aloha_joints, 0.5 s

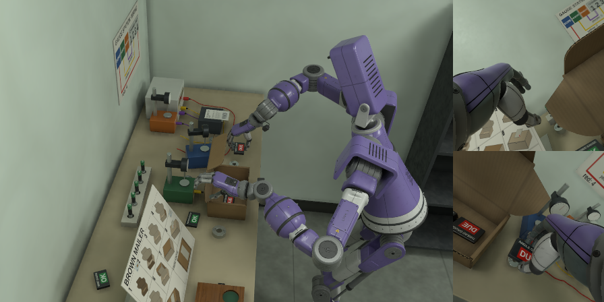R joints 113 43 -99 107 55 -62 63, 549 -103 119, -1 0 -100, 98 21 -1, 39, tips 15 18 124, 21 72 125, 4 72 125, -13 72 121. L joints 40 65 -19 122 6 -42 62, 575 299 222, 71 -1 -71, -71 1 -71, 60, tips 15 -10 125, 21 -84 125, 4 -84 125, -12 -85 121. Torso joints 457. Base. Camera 216 1538 1425, 18 -76 -62, -96 -27 5
[0.692, 1.126, -0.329, 2.137, 0.101, -0.737, 1.074, 0.62, 0.015, -0.010, 0.125, 0.021, -0.084, 0.125, 0.004, -0.084, 0.125, -0.012, -0.085, 0.121, 1.970, 0.748, -1.723, 1.876, 0.959, -1.081, 1.106, 0.40, 0.015, 0.018, 0.124, 0.021, 0.072, 0.125, 0.004, 0.072, 0.125, -0.013, 0.072, 0.121, 0.457, 0.000, 0.000, 0.000]

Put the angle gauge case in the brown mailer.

[0.688, 1.124, -0.330, 2.135, 0.097, -0.734, 1.075, 0.62, 0.015, -0.009, 0.125, 0.021, -0.084, 0.125, 0.004, -0.084, 0.125, -0.012, -0.085, 0.121, 1.933, 0.390, -1.701, 1.793, 0.881, -1.250, 1.355, 0.25, 0.015, 0.040, 0.119, 0.021, 0.060, 0.122, 0.004, 0.066, 0.124, -0.012, 0.069, 0.121, 0.458, 0.000, 0.000, 0.000]
